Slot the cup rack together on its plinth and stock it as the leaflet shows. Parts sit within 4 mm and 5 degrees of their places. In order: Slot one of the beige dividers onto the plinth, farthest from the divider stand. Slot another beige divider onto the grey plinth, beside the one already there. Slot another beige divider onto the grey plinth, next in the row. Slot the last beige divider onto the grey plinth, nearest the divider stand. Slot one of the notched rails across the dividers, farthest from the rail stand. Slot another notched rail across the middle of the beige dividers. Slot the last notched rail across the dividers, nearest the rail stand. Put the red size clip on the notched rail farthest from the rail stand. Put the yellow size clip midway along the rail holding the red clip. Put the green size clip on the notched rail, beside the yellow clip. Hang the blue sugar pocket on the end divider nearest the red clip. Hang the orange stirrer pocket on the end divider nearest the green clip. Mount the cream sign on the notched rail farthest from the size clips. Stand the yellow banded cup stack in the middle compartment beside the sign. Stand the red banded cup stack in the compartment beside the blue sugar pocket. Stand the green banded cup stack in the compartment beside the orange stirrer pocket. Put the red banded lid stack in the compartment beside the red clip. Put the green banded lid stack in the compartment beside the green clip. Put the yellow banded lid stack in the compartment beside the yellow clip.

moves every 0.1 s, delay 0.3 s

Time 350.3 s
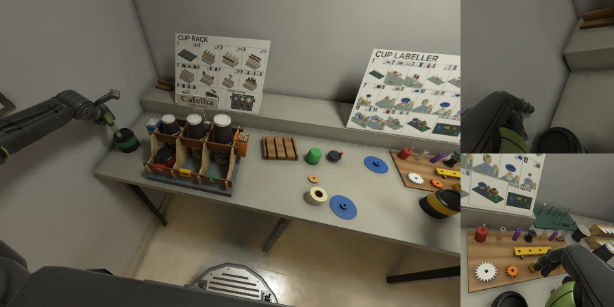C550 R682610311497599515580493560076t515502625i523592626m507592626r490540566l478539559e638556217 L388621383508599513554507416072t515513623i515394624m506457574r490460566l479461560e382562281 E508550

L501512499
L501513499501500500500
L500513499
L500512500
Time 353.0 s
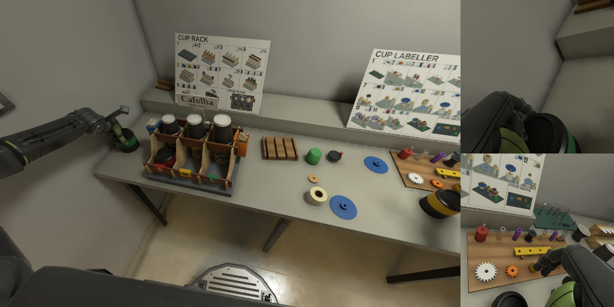C550 R682610311497599515580493560076t515502625i523592626m507592626r490540566l478539559e638556217 L388636383508599514554507416053t515499625i515405626m506457573r490460565l479461559e385568283 E508550

Lm500500497r500500497l500500498
Lm500500497r500500497l500500498
L500496499
L500491499m500500497r500499498l500499498
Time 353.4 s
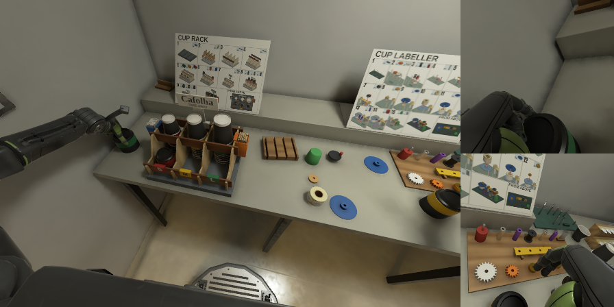C550 R682610311497599515580493560076t515502625i523592626m507592626r490540566l478539559e638556217 L388636383508599514554507416053t515499625i515405626m506457568r490460561l479460555e385568283 E508550

L499483499
L499476499
L499470498i501511501m500499498r499499499l500499499
L500466498
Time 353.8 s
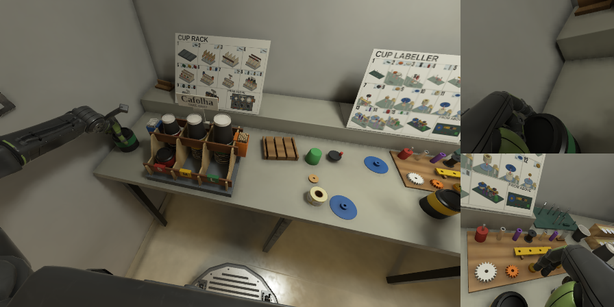C550 R682610311497599515580493560076t515502625i523592626m507592626r490540566l478539559e638556217 L389634383508599514554507416053t515499625i515406626m506456565r491460558l479460552e384567283 E508550

L502465497
L504466495m500499500r500499499
L508469488e493487490
L514471480
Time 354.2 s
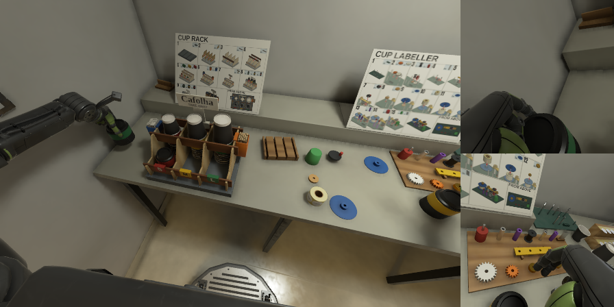C550 R682610311497599515580493560076t515502625i523592626m507592626r490540566l478539559e638556217 L388623383508599514554508416053t515499625i515406626m506456563r490459557l479459551e383564281 E508550

L521476472501500499500
L526481467
L528484465501499499500
L530485465
